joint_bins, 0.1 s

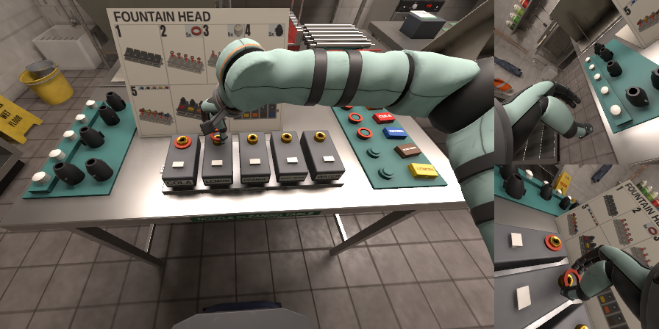R joints 109 43 -76 102 90 -76 75, 551 45 89, 0 0 -100, 81 59 0, 35, tips 13 15 105, 17 61 105, 3 62 106. L joints 104 125 -84 118 106 -68 56, 462 483 142, 0 0 -100, -96 -26 0, 42, tips 12 -12 104, 18 -67 105, 4 -67 105. Torso joints 130. Base. Head -3 37. Camera 226 -3 404, 59 -5 -81, -6 -100 2

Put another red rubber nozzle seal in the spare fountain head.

128 128 128 128 128 128 129 102 128 128 128 128 128 128 128 128 128 128 128 128 128 128 128 128 134 128 128 128 128 128 128 128 128 128 128 128 128 128 128 128
